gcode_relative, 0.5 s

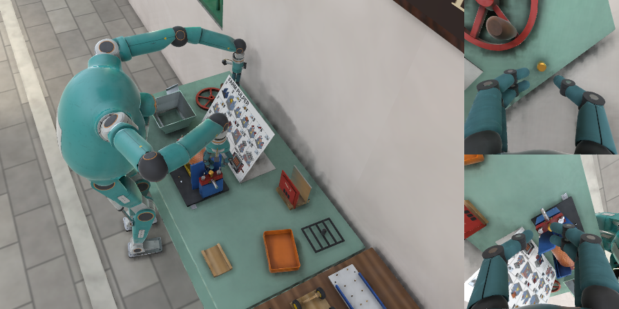R 376 -363 263, 0 0 -100, -96 27 0, 26, tips 0 -22 146, 12 22 147, -12 21 147. L 658 279 91, 4 7 -100, 51 86 9, 38, tips 0 28 146, 12 -27 146, -12 -27 146. Base. Camera 97 -1354 1581, 20 60 -77, 96 -28 4

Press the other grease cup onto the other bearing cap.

T1 G91 G1 X0.0 Y0.0 Z0.0 A0.0 B0.0 C0.0 S26.7
T2 G91 G1 X1.0 Y0.8 Z-15.8 A0.0 B0.0 C0.0 S38.1
